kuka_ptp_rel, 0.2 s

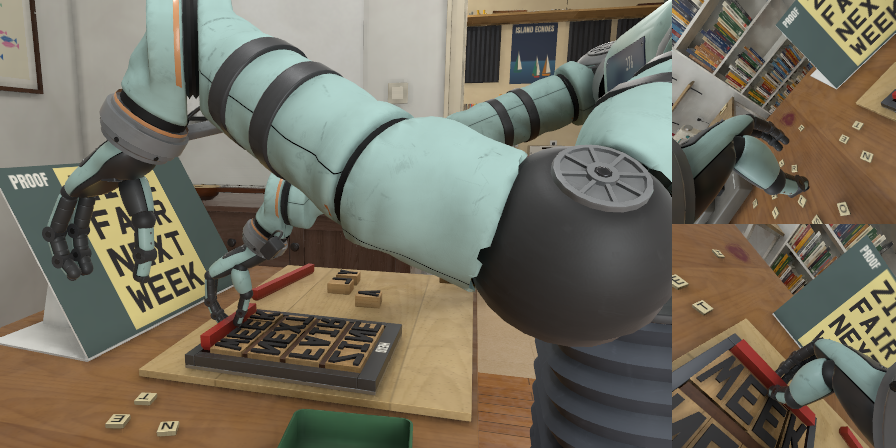R joints 79 2 -70 46 55 -75 90, 608 90 53, 0 -2 -100, 100 1 0, 9, tips 12 28 104, 18 50 105, 4 50 106. L joints 39 55 -9 98 78 -98 53, 570 364 201, 0 0 -100, -100 0 0, 48, tips 13 -9 105, 18 -70 105, 4 -70 105. Torso joints 236. Base. Camera 261 720 313, 28 -94 -17, -96 -29 0

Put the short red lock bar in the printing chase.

R: PTP_REL {A1 -0.27, A2 0.27, A3 -0.06, A4 0.83, A5 -0.15, A6 -0.43, A7 0.55}
R: GRIP(0.0)
L: GRIP(49.0)
